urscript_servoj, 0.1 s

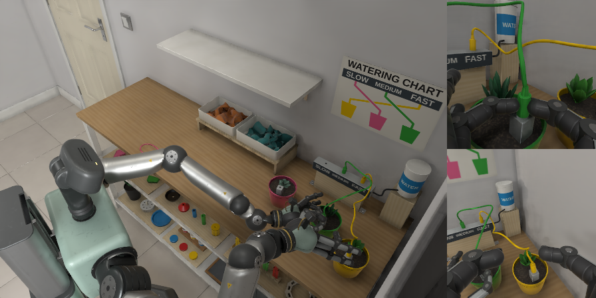R joints 134 83 -100 121 -58 -30 -146, 618 -436 293, 97 -13 -23, -13 -99 0, 36, tips 0 -28 129, 23 103 129, 0 26 131, -23 102 129. L joints 101 -19 -120 59 -4 -44 -142, 738 -323 120, 87 -49 -1, -49 -87 1, 7, tips 0 15 130, 23 -77 145, 0 -10 131, -23 -78 145. Torso joints 507. Base. Camera 86 -764 1107, 38 63 -68, 85 -53 -3
servoj([2.3437, 1.4464, -1.7383, 2.1100, -1.0160, -0.5197, -2.5446]) # right
rq_move(181) # right
set_thumb([0.000, -0.028, 0.129]) # right
set_index([0.023, 0.103, 0.129]) # right
set_middle([0.000, 0.026, 0.131]) # right
set_ring([-0.023, 0.102, 0.129]) # right
servoj([1.7634, -0.3300, -2.0992, 1.0280, -0.0708, -0.7743, -2.4714]) # left
rq_move(240) # left
set_thumb([0.000, 0.015, 0.130]) # left
set_index([0.023, -0.077, 0.145]) # left
set_middle([0.000, -0.010, 0.131]) # left
set_ring([-0.023, -0.078, 0.145]) # left
set_torso([0.507])
set_base([0.000, 0.000, 0.0000])

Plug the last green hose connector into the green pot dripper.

servoj([2.3418, 1.4445, -1.7398, 2.1053, -1.0128, -0.5187, -2.5473]) # right
rq_move(180) # right
set_thumb([0.000, -0.029, 0.129]) # right
set_index([0.023, 0.103, 0.130]) # right
servoj([1.7524, -0.3354, -2.1112, 1.0212, -0.0663, -0.7727, -2.4715]) # left
rq_move(255) # left
set_thumb([0.000, 0.005, 0.125]) # left
set_middle([0.000, 0.008, 0.117]) # left
